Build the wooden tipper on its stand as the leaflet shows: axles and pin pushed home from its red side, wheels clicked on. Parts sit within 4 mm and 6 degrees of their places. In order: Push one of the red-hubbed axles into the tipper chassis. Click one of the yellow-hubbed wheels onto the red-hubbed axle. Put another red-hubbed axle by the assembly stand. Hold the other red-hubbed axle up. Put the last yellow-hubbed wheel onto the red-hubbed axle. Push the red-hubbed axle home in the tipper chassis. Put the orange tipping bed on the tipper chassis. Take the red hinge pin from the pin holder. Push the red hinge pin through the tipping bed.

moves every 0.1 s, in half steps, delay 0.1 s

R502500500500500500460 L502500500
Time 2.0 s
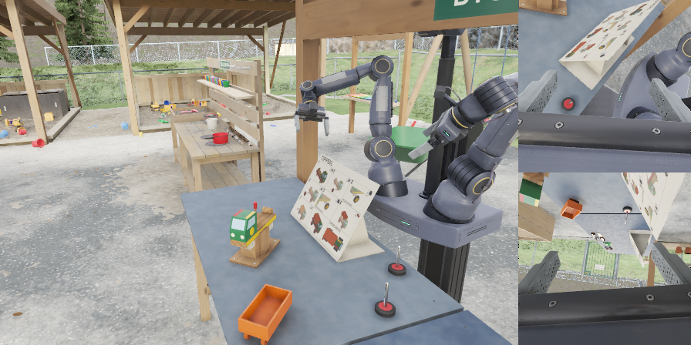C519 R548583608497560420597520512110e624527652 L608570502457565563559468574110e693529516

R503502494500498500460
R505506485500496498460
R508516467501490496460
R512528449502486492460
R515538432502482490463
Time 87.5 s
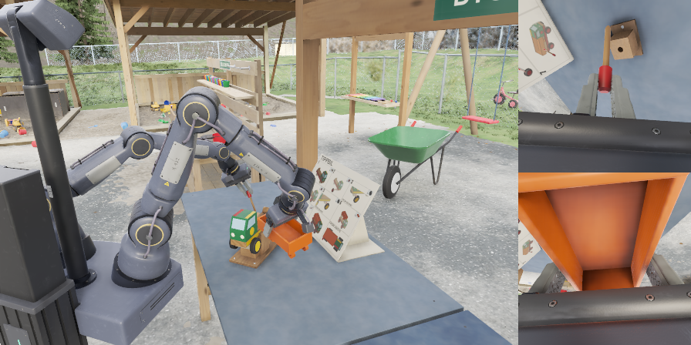C519 R509629503475580555421516441083e463534463 L482643599545586524411543514014e394570542

R507464550505460495500e525514507 L492500490481488490500
R507464550505460493500 L490500490481488490500
R507464548507462495500 L490500490484488489500
R506462552507462495500 L490500490484488489500
R507464550505462495500 L491500492483490491500
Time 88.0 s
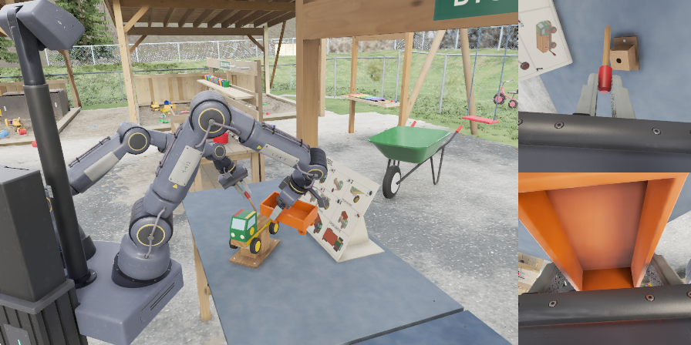C519 R511621516460579547447522418083e469537466 L480644597551585516414552497014e390567545

R509464551505462493500 L491500492481490490500
R507464548507462493500 L489500492481490490500
R504468544505462495500 L490500490483488491500e490494508
R500476541503462494500 L490500490484488489500e490494508
R493486537501462494500 L492498490484490489500
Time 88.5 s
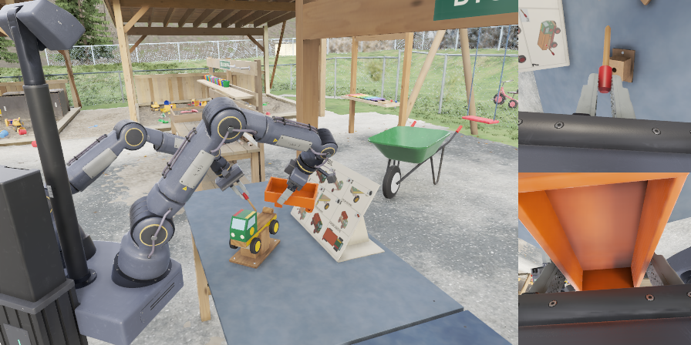C519 R513613528450579534479527406083e476543473 L479644595557582508420557480014e387565548

R484496532497462493500 L491500492481490490500
R477506526495464493500 L491500492481488490500
R472514521495462493500 L491500492483488491500
R470516519493462493500 L489498492484488489500
R470516521493462493500 L489498492484490489500
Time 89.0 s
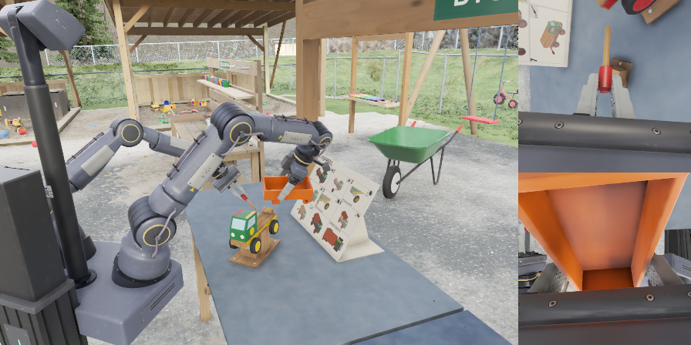C519 R508615535446583513514524404083e479546481 L477645594563577502429560463014e382563552

R472516521493462493500 L489500492483490491500
R472516519493462493500 L491500492481488490500
R472516519493462493500 L492498490481488490500
R472516519493462493500 L491498492482488488500
R474516519493462493500 L491498492484490489500
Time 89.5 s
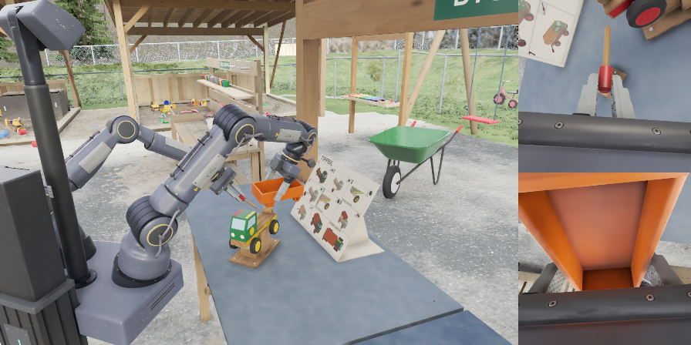C519 R501620541451587489547516413083e479549490 L475645592570571497438558447014e377562557

R475516522493464493500 L491500492483490491500
R475516522493464493500 L491498492483490491500
R474516519493462493500 L491498492483488491500
R474516519493462493500 L489498492482488488500
R474516521493462493500 L491498492482488488500
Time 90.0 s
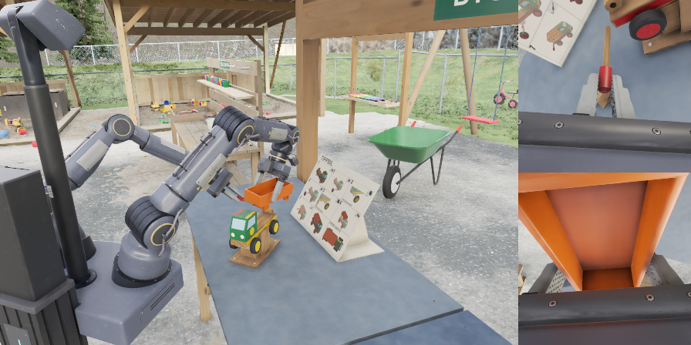C519 R495625547464588469574507433083e478552500 L473645590576564494450554432014e371563563

R478514520493466493500 L491500494485490491500
R480512519495470493500 L491498492487492493500
R485508513497478495500 L493498495489494494500
R488504508498484498500 L494498497493496495500
L496498497496498497500
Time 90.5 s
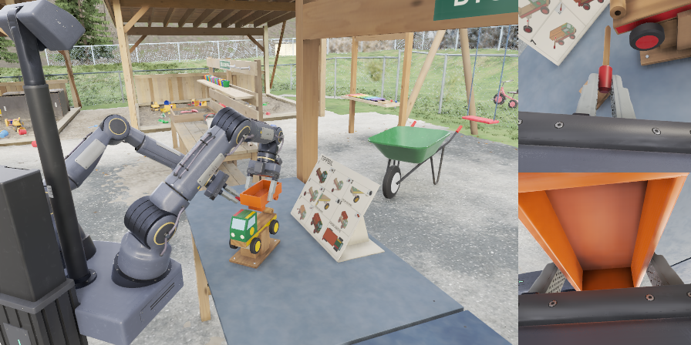C519 R491628551477588458589501454083e475553507 L472645589581558493458549423014e366565567

hold
R498498500500500498500 L498498498
hold
hold
R496502499
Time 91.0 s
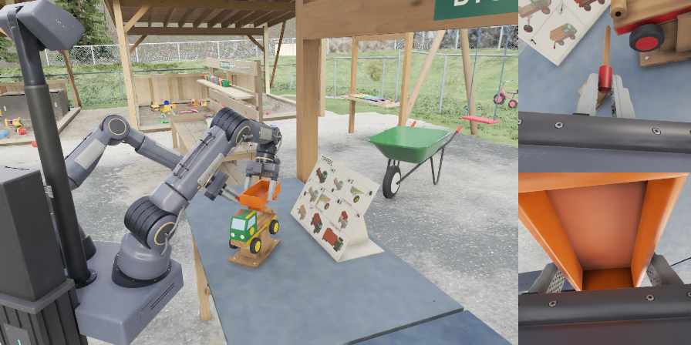C519 R491629551478588458589500454083e475553507 L472645589581558493458548423014e366565567

R496508499
R494518499
R494528499498498500500
R494530499
R496524499
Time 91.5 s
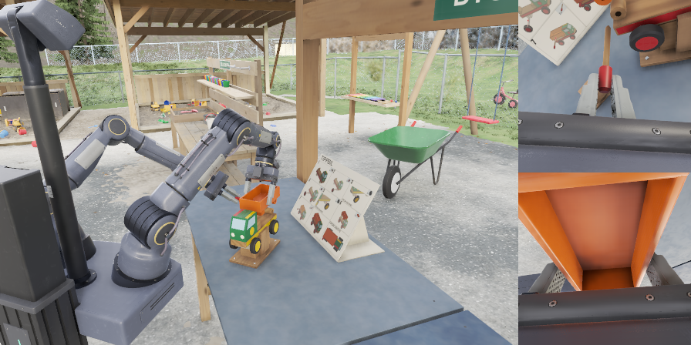C519 R491634551478588457589500455083e476555509 L472645589581558493458548423014e366565567

R496514499
hold
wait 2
R498500498
R498504498500500498500
R499508496
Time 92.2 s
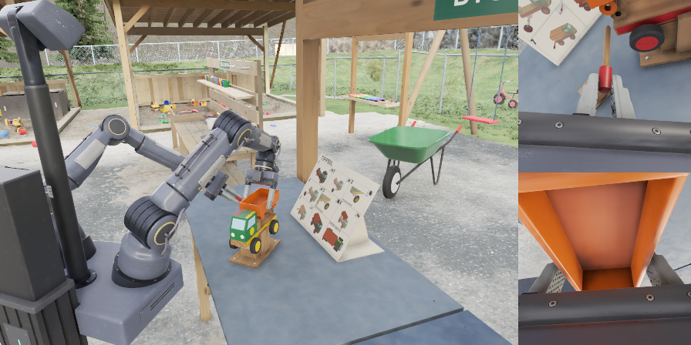C519 R491637551478588457589500455083e476556509 L472645589581558493458548423014e366565567

R497510495
R496510497
R496510497e510508500
R498508498
R498510498
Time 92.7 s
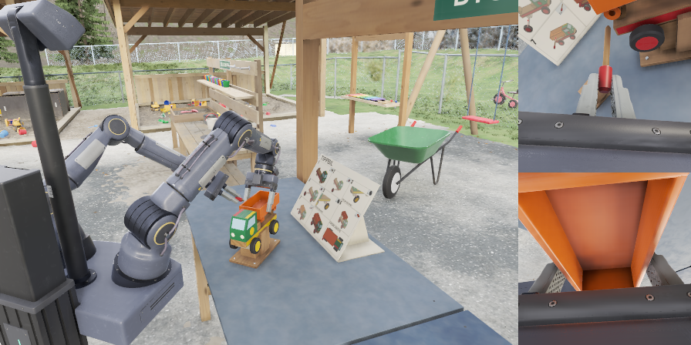C519 R490640551479588457589499455083e478557509 L472645589581558493458549423014e366565567

R494510497
R495508495
R497506495
R498506498
hold
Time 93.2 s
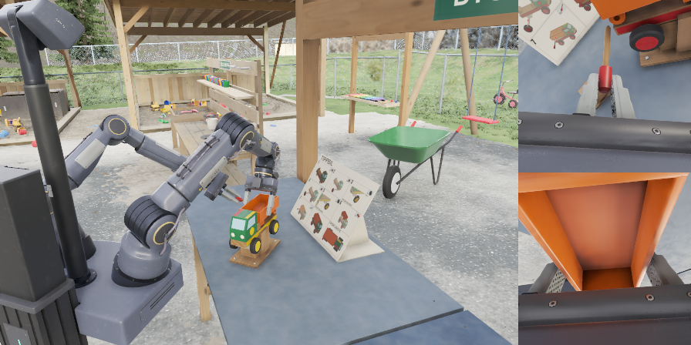C519 R490643550479588457589499455083e478557509 L472645589581558493458549423014e366565567

R498502500
hold
R498498500500500500500
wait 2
R496498497500500498500
hold
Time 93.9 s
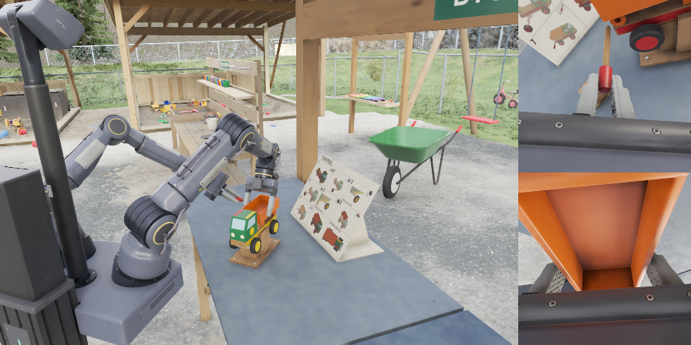C519 R490643550478588457589500455083e478558509 L472645589581558493458548423014e366565567

hold
R498498500502500500521
hold
hold
R496498497500500498500
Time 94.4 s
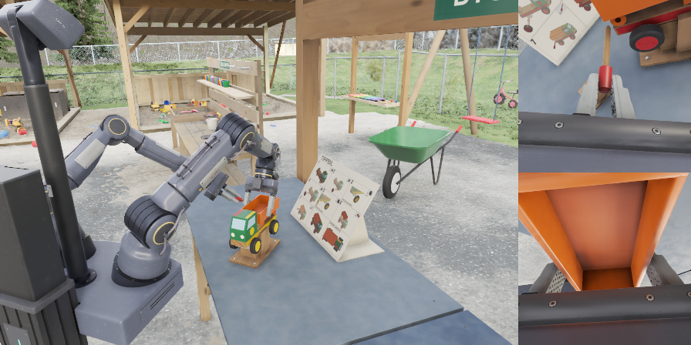C519 R490643550478588457589500455096e478558509 L472645589581558493458549423014e366565567

hold
R498494500
R500490502
R501478506
R502466511
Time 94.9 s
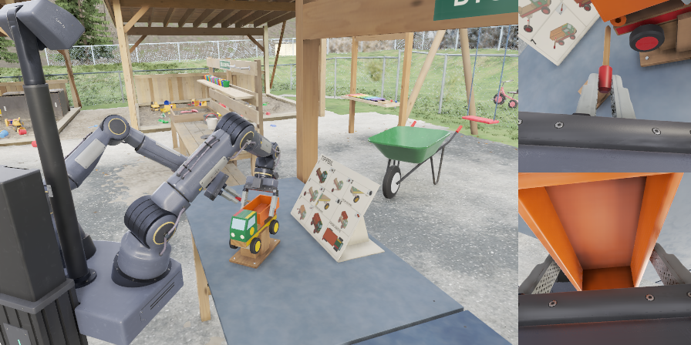C519 R490642550479588457589499455104e478557509 L472645589581558493458549423014e366565567

R505456515502500498500 L496498497
R505452515 L497498495496500499500
R505454515505498497500 L496498491494500497500
R506464513507498495500 L494498489494500497500
R504474509507498495500 L494498487494500497500
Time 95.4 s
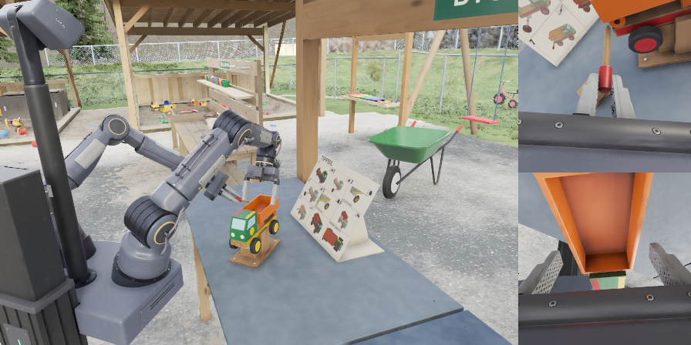C519 R492631555481589459589499455104e476555509 L472645588581557491459547422014e365565568

R501484504505498495500 L494498489494500499500
L496498491
R498498500502500498500
R498498500
hold
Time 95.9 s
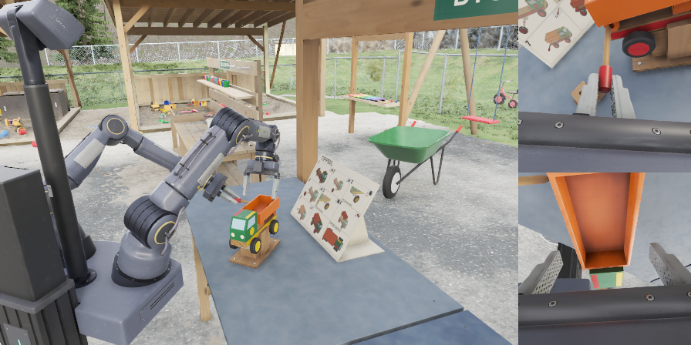C519 R493629556484591463590498456104e475553508 L471645586582557490459545421014e364565569

hold
L500504498498500498500
L504514499
L511524498
L517528495
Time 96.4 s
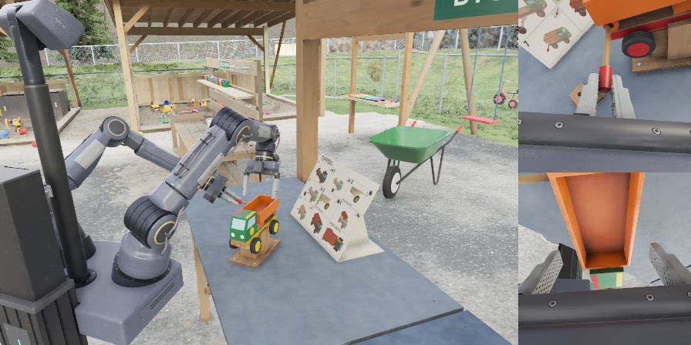C519 R493629556483591463590498456104e475553508 L473648586582556489459544420014e365568570

L518520493
L514510492
L507500493
hold
hold
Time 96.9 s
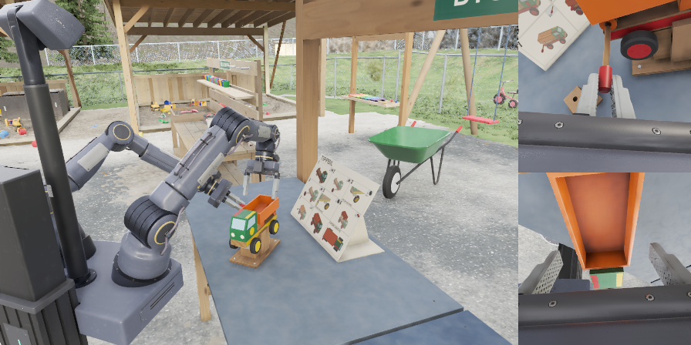C519 R493629556483591463590498456104e475553508 L476651585582556489459544420014e368571570

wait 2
L503498496
L505498495
L507498493
L507498493
L509498494
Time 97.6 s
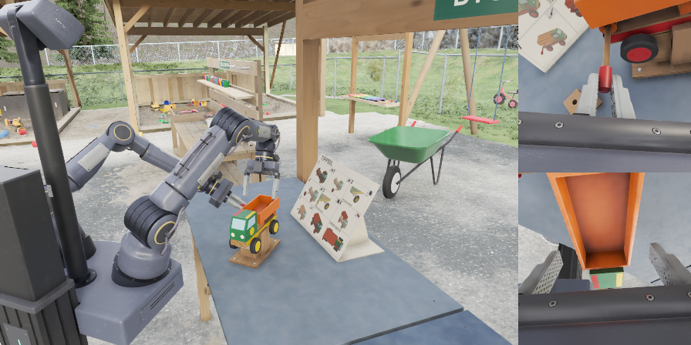C519 R493629556483591463590498456104e475553508 L478651584582556489459544420014e370571569

L509498494
L507498493
L507498493
L507498493
L507498493
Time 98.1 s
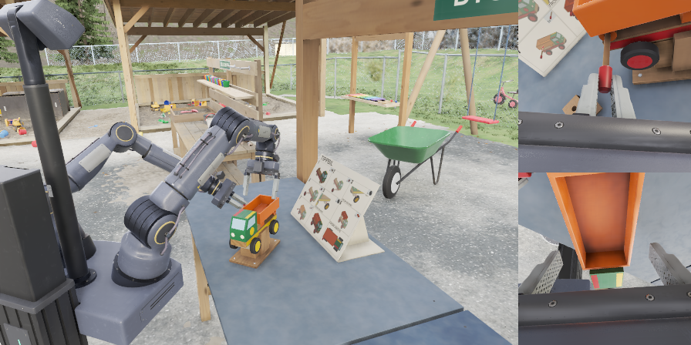C519 R493629556483591463590498456104e475553508 L481651582582556489459544420014e372572568

L509498494
L509498494
L508498491
L507498493
L509498494
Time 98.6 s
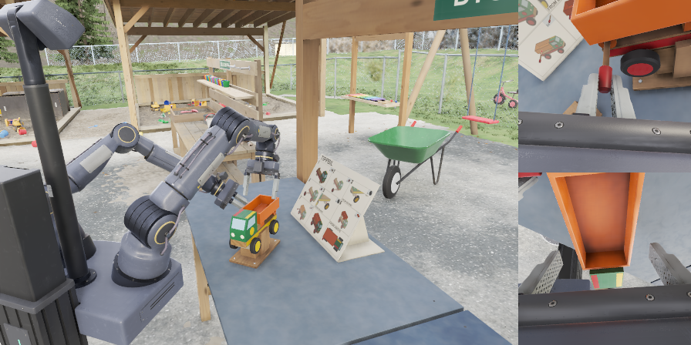C519 R493629556483591463590498456104e475553508 L483651581582556489459544420014e374573567

L509498494
L508498491
L508498491
L507498493
L509498494
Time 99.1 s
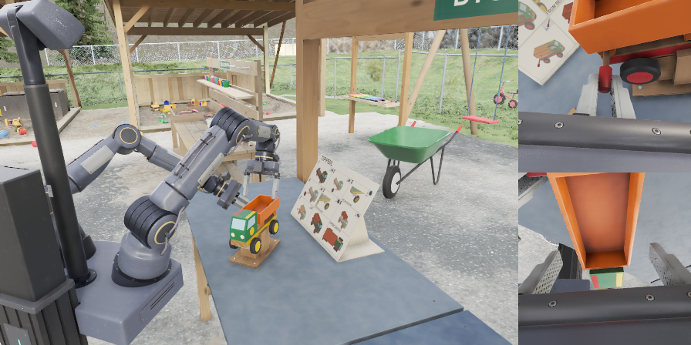C519 R493629556483591463590498456104e475553508 L486651579582556489459544420014e377573565

L507496495
L507496493
L507498493
L510498492
L509498494
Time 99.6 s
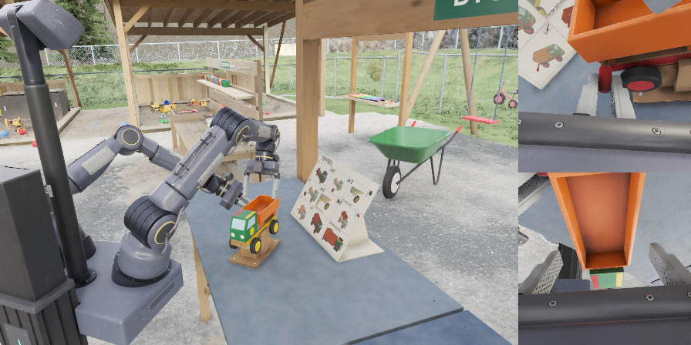C519 R493629556483591463590498456104e475553508 L489651578582556489459544420014e379574563

L507498493
L507498493
hold
hold
hold
